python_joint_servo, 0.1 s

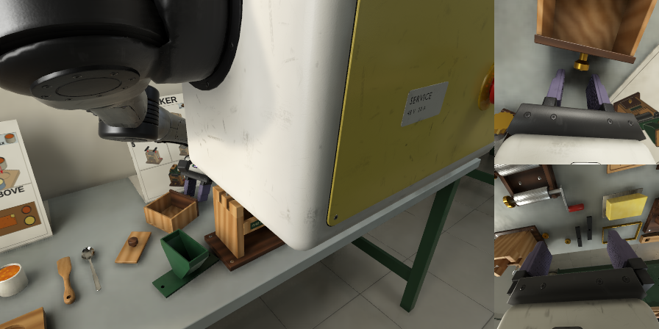R joints 28 63 -37 125 -113 98 -133, 389 -342 1068, 0 0 -100, 0 -100 0, 94. L joints 63 -10 -107 42 -102 85 -6, 509 -31 875, -16 34 -93, 91 42 0, 38. Torso joints 581. Base. Camera -189 258 1349, 74 -50 -45, -56 -83 -1
right.servo_j([0.488, 1.108, -0.647, 2.175, -1.968, 1.710, -2.313])
right.gripper.move(0.094)
left.servo_j([1.107, -0.174, -1.870, 0.740, -1.788, 1.486, -0.097])
left.gripper.move(0.038)
torso.move(0.581)
base.move(0.000, 0.000, 0.000)

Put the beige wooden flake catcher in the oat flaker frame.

left.servo_j([1.113, -0.146, -1.874, 0.792, -1.792, 1.485, -0.081])
base.move(0.000, 0.000, 0.001)
